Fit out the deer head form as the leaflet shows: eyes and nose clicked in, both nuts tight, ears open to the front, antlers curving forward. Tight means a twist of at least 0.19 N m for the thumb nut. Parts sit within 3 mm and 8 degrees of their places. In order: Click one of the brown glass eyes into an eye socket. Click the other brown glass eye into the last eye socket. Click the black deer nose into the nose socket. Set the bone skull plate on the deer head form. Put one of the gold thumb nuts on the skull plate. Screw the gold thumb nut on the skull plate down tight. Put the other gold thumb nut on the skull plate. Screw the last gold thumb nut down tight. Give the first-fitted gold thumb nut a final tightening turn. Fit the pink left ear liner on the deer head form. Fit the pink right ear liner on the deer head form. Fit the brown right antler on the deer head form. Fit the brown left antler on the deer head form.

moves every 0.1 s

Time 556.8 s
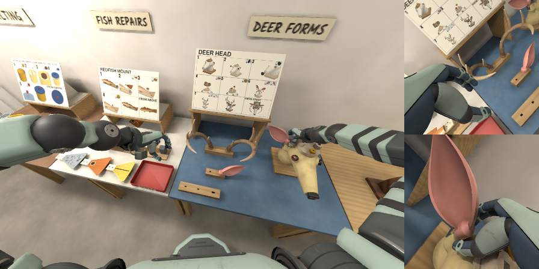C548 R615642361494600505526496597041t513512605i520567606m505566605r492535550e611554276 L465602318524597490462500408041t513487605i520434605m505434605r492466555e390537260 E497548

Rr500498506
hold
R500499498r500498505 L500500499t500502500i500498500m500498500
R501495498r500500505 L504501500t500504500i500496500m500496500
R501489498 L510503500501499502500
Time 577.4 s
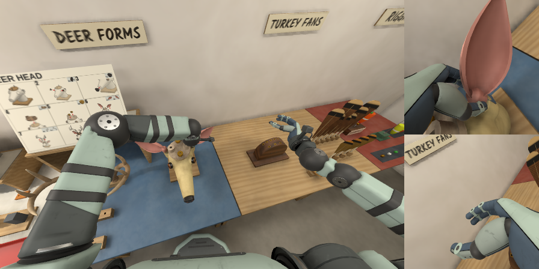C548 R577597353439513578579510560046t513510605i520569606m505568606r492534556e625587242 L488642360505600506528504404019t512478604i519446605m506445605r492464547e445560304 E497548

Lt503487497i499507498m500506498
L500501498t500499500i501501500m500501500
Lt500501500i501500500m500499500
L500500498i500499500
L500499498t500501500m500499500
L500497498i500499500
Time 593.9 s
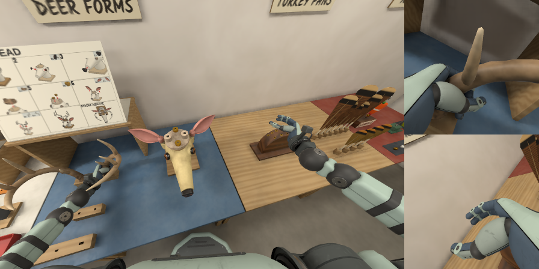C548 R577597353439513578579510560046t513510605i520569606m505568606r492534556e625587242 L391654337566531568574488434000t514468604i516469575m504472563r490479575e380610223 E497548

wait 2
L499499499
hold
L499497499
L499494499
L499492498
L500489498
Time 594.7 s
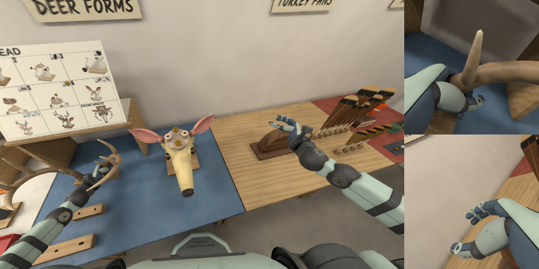C548 R577597353439514578579510560046t513510605i520569606m505568606r492534556e626587242 L392654337566531568574487434000t514467604i517468574m504472564r490479575e380609222 E497548

L499487499
L499486499t492491496i500505491
L498486499
L497485499i500504491e497493499
L497484500i500503492m501501498
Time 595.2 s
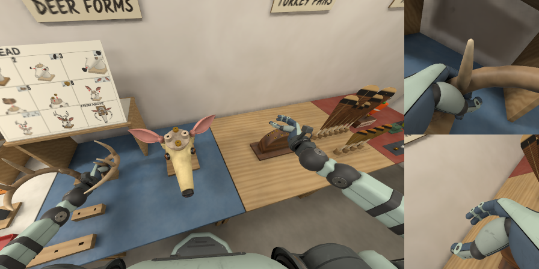C549 R577597353439514578579510560046t513510605i520569606m505568606r492534556e626587241 L392651336566531568574486434000t509466603i517469572m504472564r490479575e379607221 E497548

L497482500i500503491
L497479500i500503494
L497476500
L497475499
L496476499
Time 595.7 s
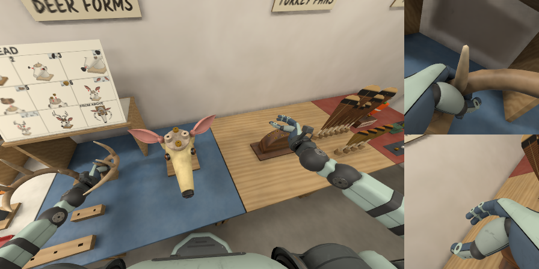C549 R577597352439514578579510560046t513510605i520569606m505568606r492534556e626588240 L393649335567531568574485434000t508466603i516469573m503472564r490478576e379605219 E497548

L496476499t495490497
Lr500502498
Li500502495
hold
L496478499t498490496m501501498
L496482500
L496486500r500502498
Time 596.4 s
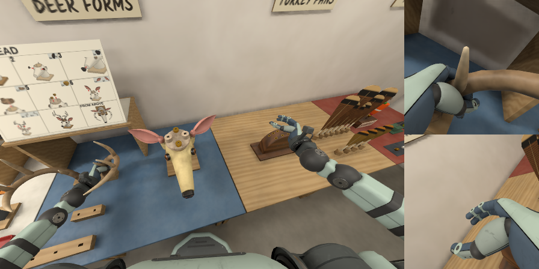C549 R577597352439514578579510560046t513510605i520569606m505568606r492534556e626588239 L393649335567529568573485434000t504465602i516469574m502471564r490478576e379606219 E497548

L496490500i500501496
L497494500
L497498500m501501499
L498500500
L498500500
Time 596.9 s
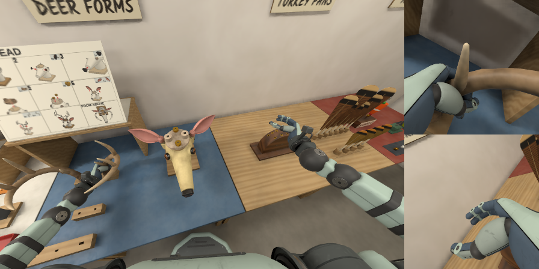C548 R577597353439513578579510560046t513510605i520569606m505568606r492534556e625587242 L392650338566530569574487434000t504464602i516469574m502471564r490478576e379608222 E497548

hold
hold
hold
Lt489509500i500500504m500500506r500496507
Lt483534499i501498506m501497509r501493510
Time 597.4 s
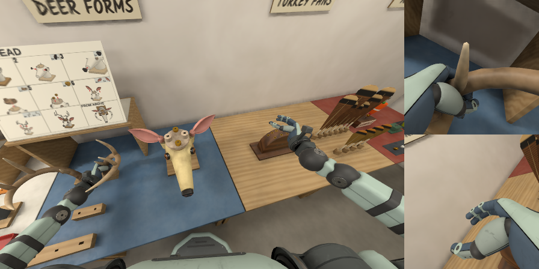C548 R577597353439514578579510560046t513510605i520569606m505568606r492534556e625587242 L392650338566531569574487434000t500469603i516469575m502471566r490476579e379607223 E497548

Lt483534498i501497506r501492510
Lt489530495i501495507m501496509r501491509
Li500496506m501495509r500493507
Li500499504m501494509r500497505
Li500504501m501497507r500497504
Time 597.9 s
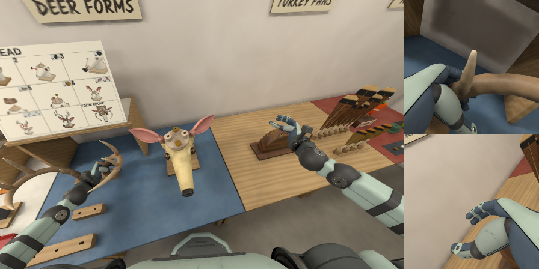C548 R577597353439513578579510560046t513510605i520569606m505568606r492534556e626587242 L392650338566531569575487435026t486503599i517464584m504465580r491466591e379607223 E497548

Li500506499m500500504r500496505
Li500505500m500502503r499495505
Li500503501m500501503r499495505
Li500501502m500501503r499495504
Li500500503m500500504
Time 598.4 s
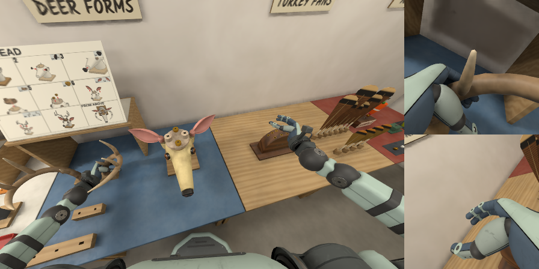C548 R577597353439514578579510560046t513510605i520569606m505568606r492534556e626587242 L392650338566531569574487435024t486504598i517471586m504465587r490459599e379607223 E497548

Lt516494505i500483514m499485513r499484504
L500501498t522492506i500459519m499459518r499467503
L499503498500500501500
L499505498500500502500t514497502i501473505
L500506499501500502500i501487500r500492499
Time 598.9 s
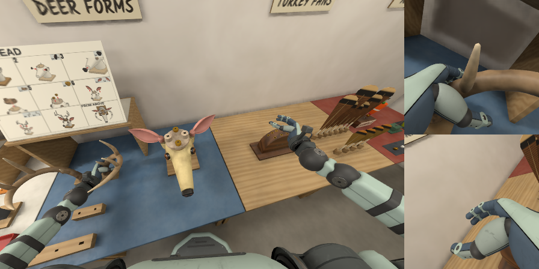C548 R577597353439514578579510560046t513510605i520569606m505568606r492534556e626587242 L391652338565532569575488435057t510497604i517430605m503425605r489427602e379608223 E497548

L500507498501500502500
L500507498500500503500
L499505498
L499503498500500502500
L500502498
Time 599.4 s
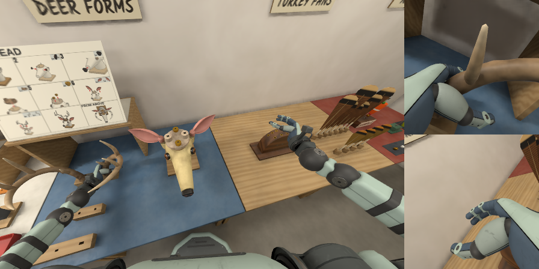C548 R577597353439514578579510560046t513510605i520569606m505568606r492534556e626587242 L391655337564534569575491434060t512497605i518425605m503424605r489424602e380609223 E497548

hold
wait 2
Li500512500m500511500r500512500
Li501507502m499508502r498509502
Li501514499m500514498r499514498
Li501514498m501514497r500514497
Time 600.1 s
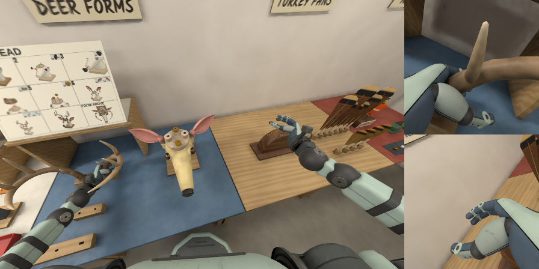C548 R577597353439513578579510560046t513510605i520569606m505568606r492534556e626587242 L391655337564535569575491434051t512497605i519434606m503434606r488435603e380610223 E497548

Li501514498m501514496r501514497
Li500514496m501513495r501513496
Li499513495m500512494r501512495
Li498513495m500512494r502512494
Li498512494m500511493r502511493
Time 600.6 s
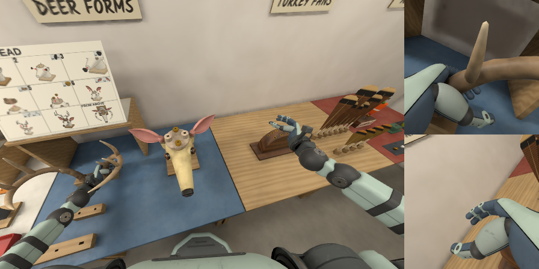C548 R577597353439514578579510560046t513510605i520569606m505568606r492534556e626587242 L391655337564535569575491434029t512497605i518457600m504455598r490455596e380610223 E497548

Li498511493m501510492r502511493
Li499511492m501510491r501510492
Li499509492m501509491r502509492
Li499506493m500508490r501508492
Li499504495m500507490r501507493
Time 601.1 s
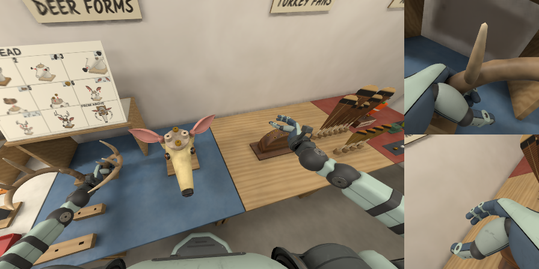C548 R577597353439513578579510560046t513510605i520569606m505568606r492534556e626587242 L391655337564534569575492434013t512497605i516472588m505470584r492469585e380610223 E497548

Li500502496m500506490r500504496
Li500502496m500505490r500503497
Li500501496m500503492
Li500501496m500501494
Li500500496m500499495
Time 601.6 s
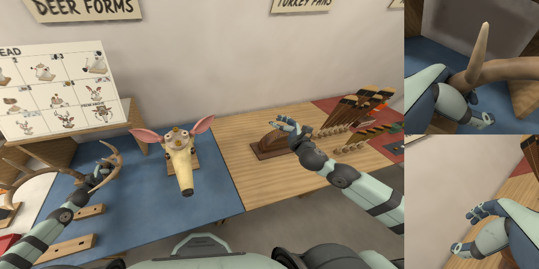C548 R577597353439514578579510560046t513510605i520569606m505568606r492534556e626587242 L391655337564535568575492434009t512497605i516475582m505477570r492473580e380610223 E497548

L501499499i500500496m500499496
Li500500496m500499496
Li500500496m500498496
Li500500496m500498496r500502497
Li500500496m500498497r499503495
Li500500496m500498496r499503495
Li500500496
Li500499496m499498496r500502498
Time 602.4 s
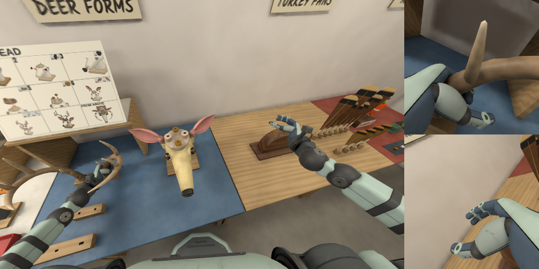C548 R577597353439514578579510560046t513510605i520569606m505568606r492534556e626587242 L391655337564535568575492434010t513497605i516475570m505473562r491475576e380610223 E497548

Li500499496m499498495
Li500499496
L500499498t500499500i500499496
Lt502486500
Lt503474500i500498496
Lt503472499
Lt502473496i500498497
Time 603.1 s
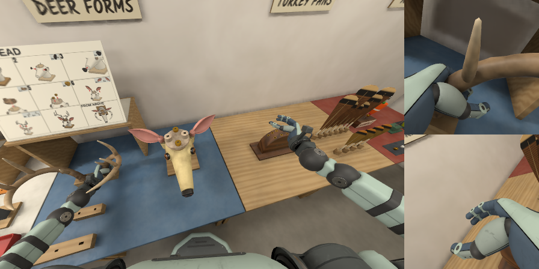C548 R577597353439514578579510560046t513510605i520569606m505568606r492534556e626587242 L391655337564535568575492434000t514481605i516473564m504473561r491476576e380610223 E497548

Lt499472492i501498497
Lt499473490i501499496
Lt501474488r500502498
Lt501476487i500501497
L499499498500499498500
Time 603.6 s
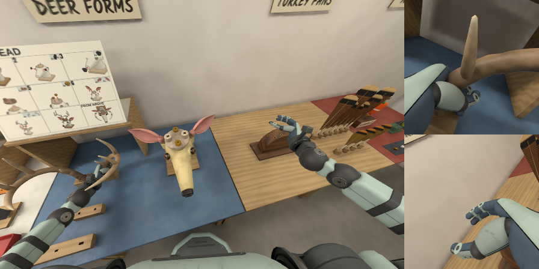C548 R577597353439514578579510560046t513510605i520569606m505568606r492534556e625587242 L391655337564535568574493434000t513456600i517468563m504471560r491475577e380610223 E497548

hold
hold
L499498498500498499500
L500498498501498501500t503505503
L500498498502499502500t506506502i500502498
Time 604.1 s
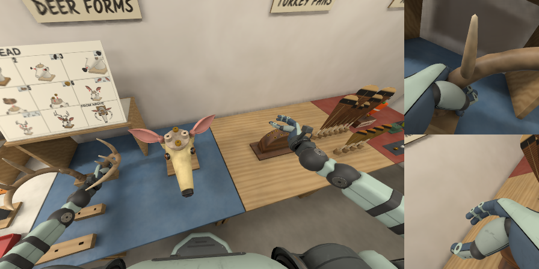C548 R577597353439514578579510560046t513510605i520569606m505568606r492534556e626587242 L392655337563535569575495434000t512455599i517468564m504471560r491475577e380610222 E497548

L500498498502499502500t508505500
L501498499501499502500t508502499
L501498499501499502500t506498498
Lt504493496r500501499
hold
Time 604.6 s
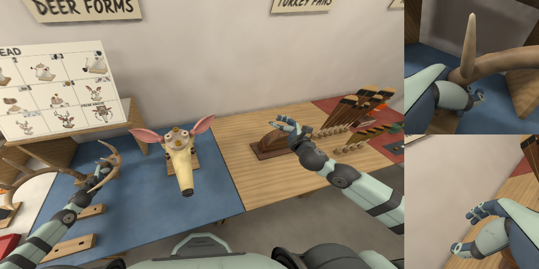C548 R577597353439514578579510560046t513510605i520569606m505568606r492534556e626587242 L392655337562536570575500433000t521460599i517470563m504472560r491476576e381611222 E497548

hold
L500497499499499499500
Lt501497499
L500496499i500501498
L500495499t500498499
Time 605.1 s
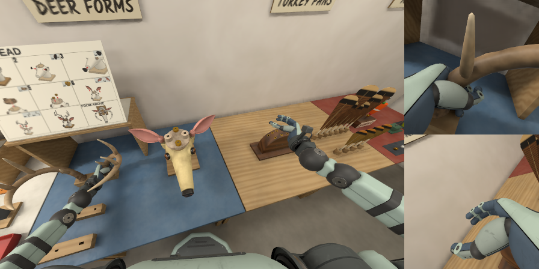C548 R577597353439514578579510560046t513510605i520569606m505568606r492534556e626587242 L392655337562537569575499434000t522457597i517469563m504472560r491476576e381611222 E497548

L500493499m500500497
L500492498
L500492498
L500494499
L500494499
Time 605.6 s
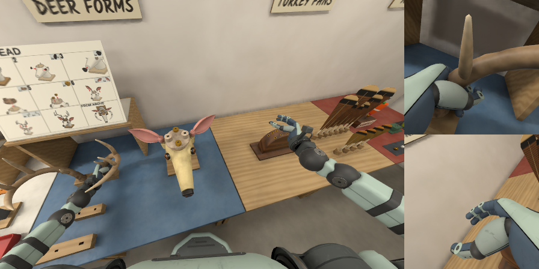C548 R577597353439514578579510560046t513510605i520569606m505568606r492534556e626587242 L392654337562536570575499434000t521457597i517469563m504472560r491476576e380609222 E497548

L500495498499499500500
hold
L500498499
Lm500500498
hold
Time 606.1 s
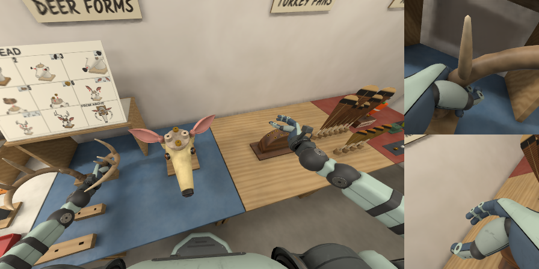C548 R577597353439514578579510560046t513510605i520569606m505568606r492534556e626587242 L392653337562536570575499434000t521457597i517469563m504473559r491476575e380609222 E497548

Lr500502498
L501498499499500501500
L501498499498500502500
L501497499498500502500
L501496499
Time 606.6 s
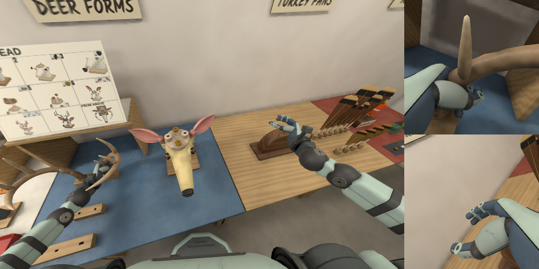C548 R577597353439514578579510560046t513510605i520569606m505568606r492534556e626587242 L392653337561539569575500434000t521457597i517469563m504473559r491477574e379608223 E497548

L501495499
L500494499
L500493499m500500498
L500492499
L501494499r499502497
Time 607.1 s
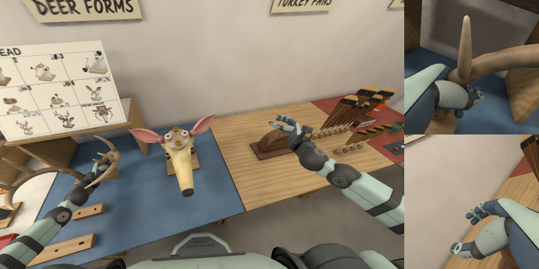C548 R577597353439514578579510560046t513510605i520569606m505568606r492534556e626587242 L392650338561539569575500434000t521457597i517469563m504473559r491478574e378606223 E497548

Lr499502495
hold
hold
L500497498r500501499
L500494498m500500498
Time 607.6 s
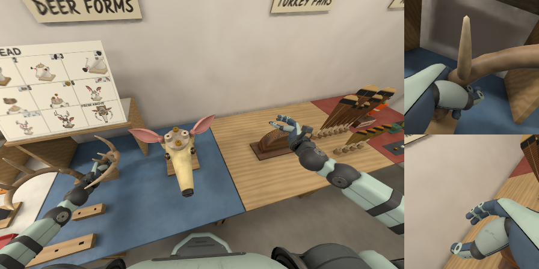C548 R577597353439514578579510560046t513510605i520569606m505568606r492534556e626587242 L392650337561539569575500434000t521457597i517469563m503473559r490479570e378606223 E497548

L500492498
L501490498r500501500
L501490498m500500498r499501499
L500492498499500501500
L500495499
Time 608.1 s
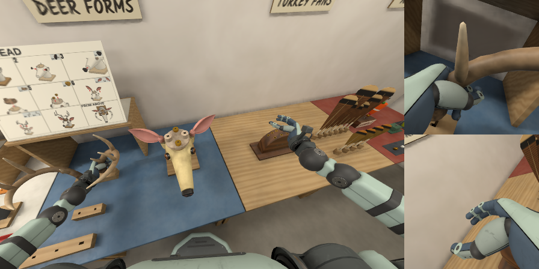C548 R577597353439513578579510560046t513510605i520569606m505568606r492534556e626587242 L392646337561539569575500434000t521457597i517469563m503474558r489480570e377602222 E497548

L500497499499500500500
hold
hold
L501495499e500500499
L502489499
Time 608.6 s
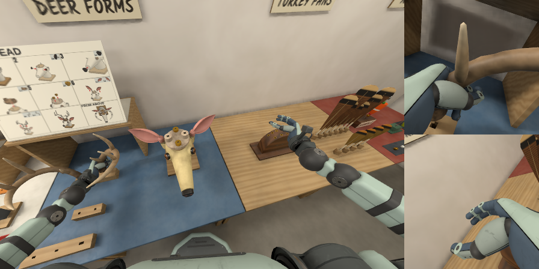C548 R577597353439514578579510560046t513510605i520569606m505568606r492534556e626587242 L392644337561539569575500434000t521457597i517469563m503474557r489480570e377601222 E497548

L503484499499501499500
L504479499
L507474499
L509471499499501500500
L510470499499502500500
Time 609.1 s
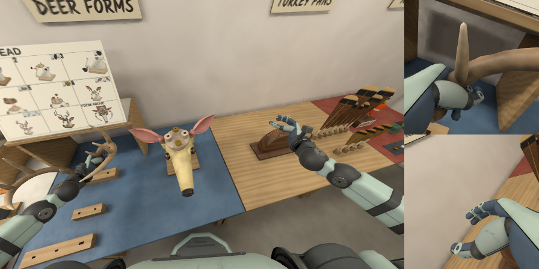C548 R577597353439513578579510560046t513510605i520569606m505568606r492534556e626587242 L395633337562540568574498433000t521457597i517469563m503474557r489480570e375595221 E497548

L510470499499502499500
L511471499499502499500
L513471499
L513472499499501499500
L513472499499502499500
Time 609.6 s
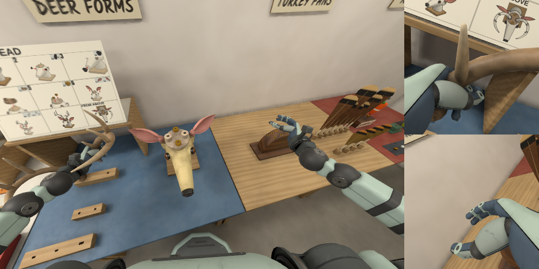C548 R577597353439513578579510560046t513510605i520569606m505568606r492534556e626587242 L401618337564540565572496431000t521457597i517469563m503474557r489480570e375594219 E497548

L513473499
L515473500
L516473501499501499500
L517473501499502499500
L518474501
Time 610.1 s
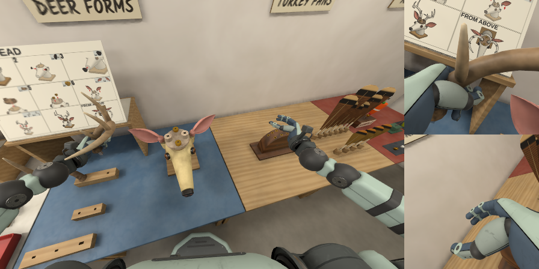C548 R577597353439514578579510560046t513510605i520569606m505568606r492534556e626587242 L408606338566540563571495429000t521457597i517469563m503474557r489480570e374590222 E497548

L518475501499501500500
L519476502499501500500
L520476502499502499500
L520476502
L519475501
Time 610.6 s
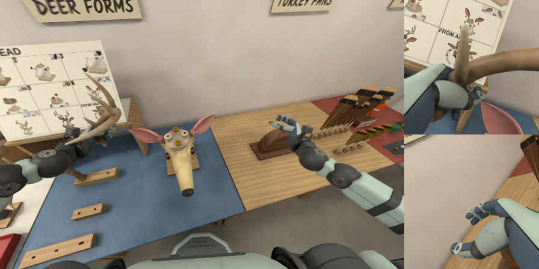C548 R577597353439514578579510560046t513510605i520569606m505568606r492534556e626587242 L419593339568540561569494428000t521457597i517469563m503474557r489480570e372582230 E497548

L521478501499501500500
L523482502
L526489504
L527493506
L527496506
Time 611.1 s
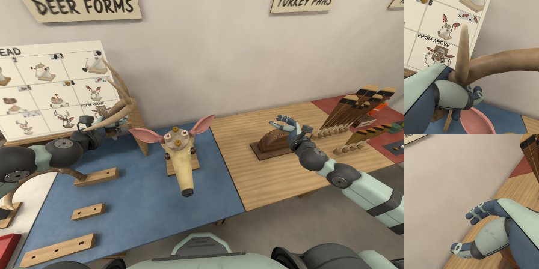C548 R577597353439513578579510560046t513510605i520569606m505568606r492534556e626587242 L432586342568541561568494427000t521457597i517469563m503474557r489480570e373570240 E497548

L527498506
L527498506
L528497505
L529497505
L530498505
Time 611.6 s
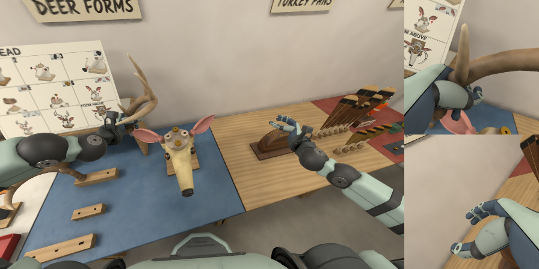C548 R577597353439513578579510560046t513510605i520569606m505568606r492534556e625587242 L446586345568541561568494427000t521457597i517469563m503474557r489480570e378556254 E497548

L530498506
L529497506
L529497506
L529497506
L529498506
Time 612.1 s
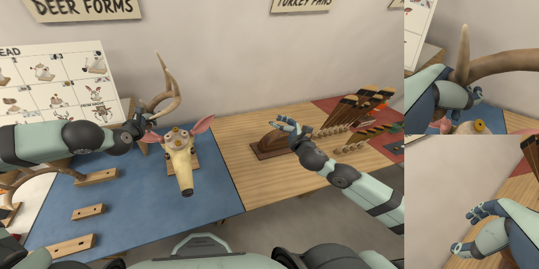C548 R577597353439513578579510560046t513510605i520569606m505568606r492534556e625587242 L462585349568541561568494427000t521457597i517469563m503474557r489480570e391543268 E497548

L528498506
L528499507
L528499507
L528500507
L527502507
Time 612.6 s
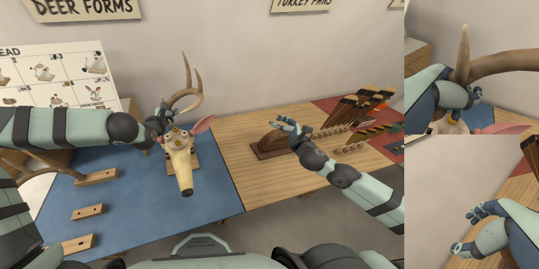C548 R577597353439513578579510560046t513510605i520569606m505568606r492534556e625587242 L477586353568541561568494427000t521457597i517469563m503474557r489480570e408535280 E497548

L527503507
L526503506
L524505505
L522507505
L515510504
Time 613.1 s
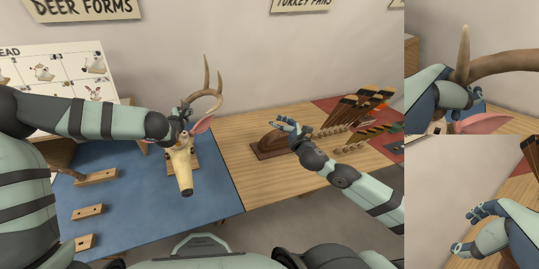C548 R577597353439513578579511560046t513510605i520569606m505568606r492534556e625587242 L489588357568541560568494427000t521457597i517469563m503474557r489480570e423534288 E497548

L508512502
L503511499
L501508498e502509507
L499505498
L499501499
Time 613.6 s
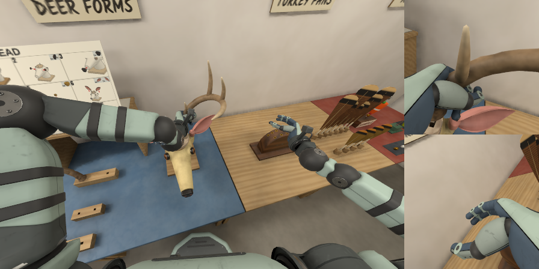C548 R576597353439513578579510560046t513510605i520569606m505568606r492534556e625587242 L492594357568541561568494427000t521457597i517469563m503474557r489480570e426537291 E497548

hold
hold
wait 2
L498499498
L497499498
hold
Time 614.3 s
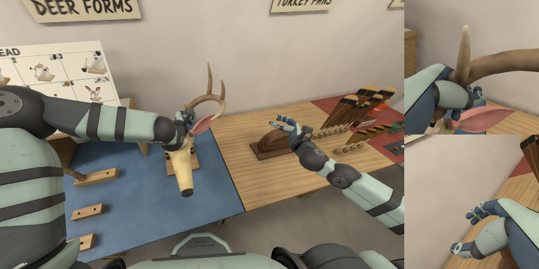C548 R577597353439513578579511560046t513510605i520569606m505568606r492534556e625587242 L492594357568541561568494427000t521457597i517469563m503474557r489480570e426537291 E497548

L498498498
hold
hold
R495501498500497500500
R490503497499494500500
R483507495498490500500
